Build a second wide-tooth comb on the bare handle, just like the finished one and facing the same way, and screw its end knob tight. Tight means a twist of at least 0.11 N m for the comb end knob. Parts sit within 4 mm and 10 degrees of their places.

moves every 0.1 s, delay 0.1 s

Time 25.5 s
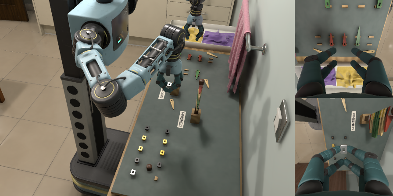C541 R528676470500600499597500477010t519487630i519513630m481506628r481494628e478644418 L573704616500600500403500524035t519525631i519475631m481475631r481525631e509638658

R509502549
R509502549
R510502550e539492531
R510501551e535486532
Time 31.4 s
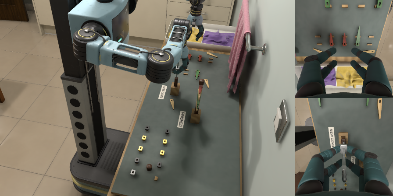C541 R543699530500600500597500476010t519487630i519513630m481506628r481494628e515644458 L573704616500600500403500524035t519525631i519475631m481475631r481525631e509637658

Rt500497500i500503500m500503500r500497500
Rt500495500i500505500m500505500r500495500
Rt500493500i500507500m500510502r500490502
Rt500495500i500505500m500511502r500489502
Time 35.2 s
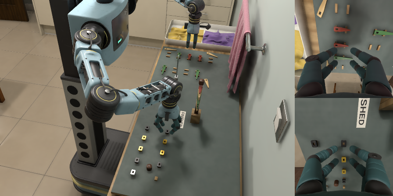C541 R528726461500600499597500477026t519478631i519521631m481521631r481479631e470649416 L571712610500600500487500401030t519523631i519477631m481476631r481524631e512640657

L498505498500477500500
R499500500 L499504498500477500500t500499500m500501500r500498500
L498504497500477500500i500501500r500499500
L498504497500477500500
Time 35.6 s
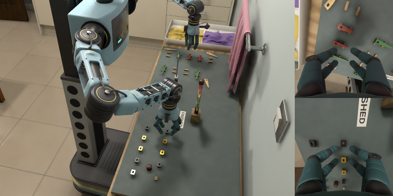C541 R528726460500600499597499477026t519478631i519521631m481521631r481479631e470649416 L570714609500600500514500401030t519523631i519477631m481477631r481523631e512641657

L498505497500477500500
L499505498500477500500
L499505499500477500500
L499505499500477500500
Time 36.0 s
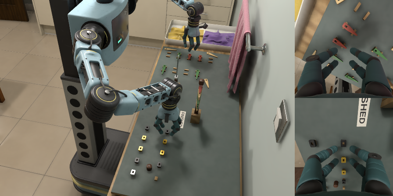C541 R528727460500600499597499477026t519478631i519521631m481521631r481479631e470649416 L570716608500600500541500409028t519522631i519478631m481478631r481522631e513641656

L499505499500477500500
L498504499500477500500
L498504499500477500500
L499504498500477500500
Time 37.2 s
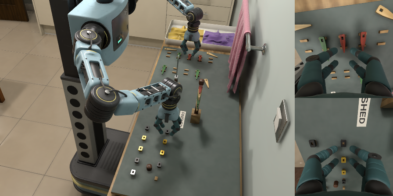C541 R528726460500600499597499477026t519478631i519521631m481521631r481479631e470649416 L570724608500600499594500467028t519522631i519478631m481478631r481522631e515643655

hold
L499501500500498499500
L499500500
hold
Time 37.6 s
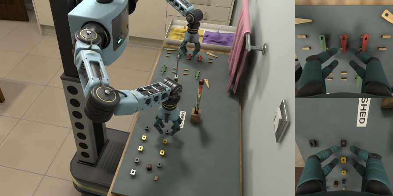C541 R528727460500600499597499477026t519478631i519521631m481521631r481479631e470649416 L570725608500600500597500476028t519522631i519478631m481478631r481522631e515644655

hold
R499504500 L499504500
R499508500 L499509499
R498512500 L499514499500499500500
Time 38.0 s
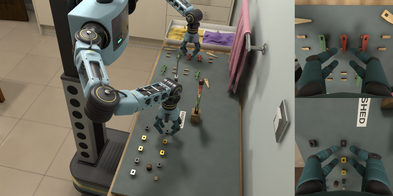C541 R528727460500600499597499477026t519478631i519521631m481521631r481479631e470649416 L570726608500600500597500476028t519522631i519478631m481478631r481522631e515644655

R498513501501500500500 L498516500
R499514501 L499516500500499500500
R499513501 L499515500
R499511501 L500513500
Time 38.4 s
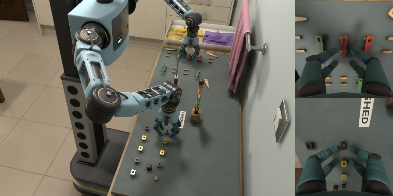C541 R528731461500600500597500477026t519478631i519521631m481521631r481479631e471651416 L569731608500600500597500477028t519522631i519478631m481478631r481522631e517646654

R498508500500500500500 L500510500
R499505500
hold
hold
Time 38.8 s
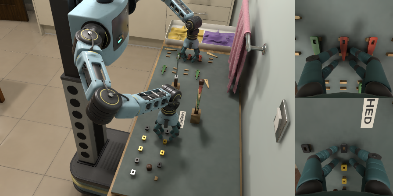C541 R528734461500600500597500477026t519478631i519521631m481521631r481479631e471652417 L570735608500600500597500477028t519522631i519478631m481478631r481522631e518647653

hold
Rt500511500i500490500m500490500r500510500 Lt500489500i500511500m500511500r500489500
Rt500502500i500496499m500495499r500504499 Lt500496499i500504499m500505499r500495499
Rt500503500i500497500m500496500r500503500 Lt500491497i500512497m500512496r500487496
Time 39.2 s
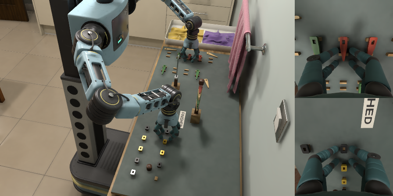C541 R528735461500600500597500477018t519483631i519517631m481517631r481482631e472652417 L570735608500600500597500477019t519518632i519482631m481482631r481518631e518647653

Rt500505500i500496500m500495500r500504500 Lt500487495i500518493m500519492r500481492
Rt500504501i500497501r500503501 Lt500487495i500518492m500519492r500481492
Rt500505500i500497500r500504500 Lt500504502i500495502m500499503r500502503
Rt500502499i500497499m500497499r500503499 Lt500500501i500502500m500497502r500503502
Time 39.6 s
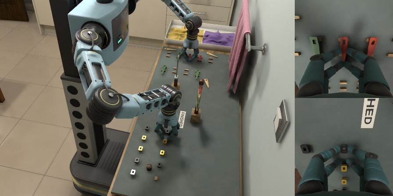C541 R528735461500600500597500477013t519486632i519515631m481512631r481486631e472652417 L570735608500600500597500477008t519512629i519488629m481494627r481506627e518647653

Rt500507497i500489496m500491496r500509496 Lt500495498i500510496m500504498r500495498
Rt500511495i500482492m500485492r500515493 Lt500489495i500517492m500512493r500487493
Rt500512494i500480491m500485492r500515492 Li500516493m500511494
Rt500513494i500480491m500488494r500512494 Lt500489496i500516494m500511495r500489495
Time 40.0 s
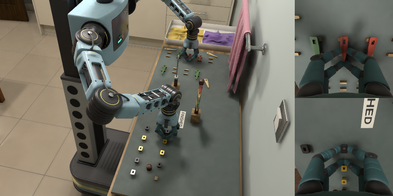C541 R528735461500600500597500477011t519487631i519514631m481505628r481493628e472652417 L570735608500600500597500477008t519512630i519488629m481494627r481505628e518647653

Lt500490496i500516493
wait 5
L499500501
hold
hold
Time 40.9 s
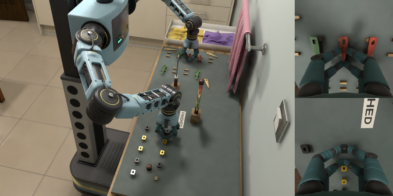C541 R528735461500600500597500477010t519488630i519514631m481505628r481494628e472652417 L570735608500600500597500477007t519512630i519488630m481494628r481505628e518647653

hold
L499496499
L499492499
L499485500
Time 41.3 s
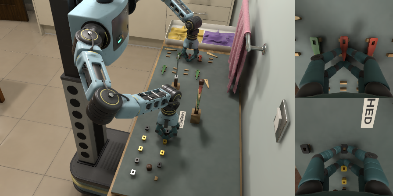C541 R528735461500600500597500477010t519488630i519514631m481505628r481494628e472652417 L570735608500600500597500477007t519512630i519488630m481494628r481505628e517647654

L500480500
L500475500
Rt500511496 L499471499
L497465495
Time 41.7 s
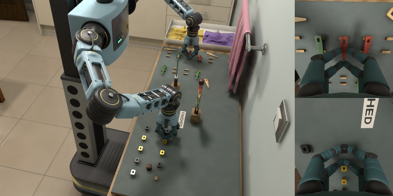C541 R528735461500600500597500477010t519488630i519514631m481505628r481494628e472652417 L570729608500600500597500477007t519512630i519488630m481494628r481505628e516645655

L495460489
L492459479
L490460470
L487463463
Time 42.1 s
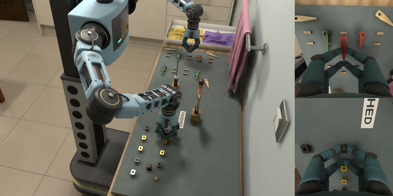C541 R528735461500600500597500477010t519487631i519514631m481505628r481494628e472652417 L569716605501600500597499477007t519512630i519489630m481494628r481505628e514642656

L485465459500500501500
L484465458
L485465458
L486465459
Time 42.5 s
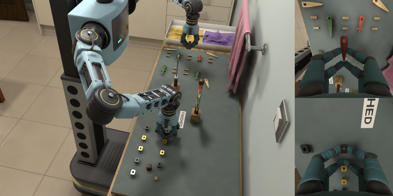C541 R528735461500600500597500477010t519487631i519514631m481505628r481494628e472652417 L564704592501600500597500477007t519512630i519489630m481494628r481505628e519643653

L487466459500501501500e530503479
L487466459
L486467459
L485467460
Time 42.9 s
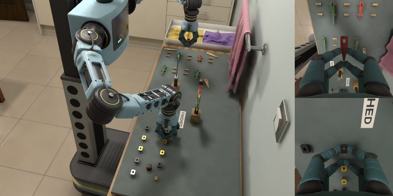C541 R528735461500600500597500477010t519487631i519514631m481505628r481494628e472652417 L559692578500600500597500476007t519512630i519489630m481494628r481505628e528644647

L485466461
L485467460e532492464
L485470459501501500500e531484463
L484476456e529477462
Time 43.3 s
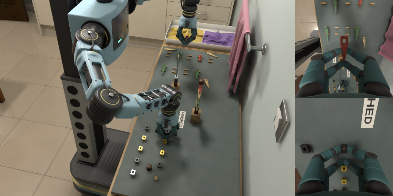C541 R528735461500600500597500477010t519487631i519514631m481505628r481494628e472652417 L554680564500600500597500476007t519512630i519489630m481494628r481505628e539644636

Re500499500 L484481453e525472459
L483489451e522474457
L483495449t500491497i500517492
L482500447
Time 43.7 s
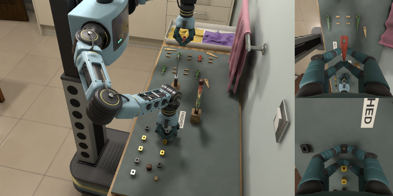C541 R528735461500600500597500477010t519487631i519514631m481505628r481494628e471652417 L549673548500600502597500475007t519512630i519489630m481494628r481505628e548635622

L482503447
L485507455
L489509467
L493512480
